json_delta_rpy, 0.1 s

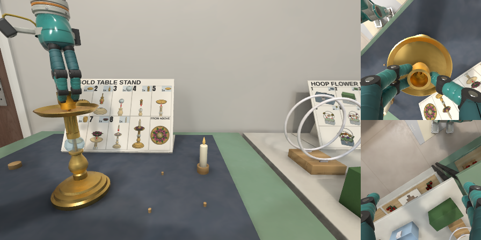R 423 -303 313, 0 0 -100, 0 100 0, 126, tips 0 -75 146, 12 74 147, -12 74 147. L 373 449 252, -1 -2 -100, 24 97 -2, 24, tips 0 20 144, 12 -21 146, -12 -21 146. Base. Camera 187 48 294, 82 50 -26, 52 -85 0

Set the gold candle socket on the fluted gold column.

{"left": {"position": {"x": 0.3, "y": -0.7, "z": 0.0}, "rotation": {"roll": 0.0, "pitch": 0.0, "yaw": -12.3}, "grip": 0.07}}
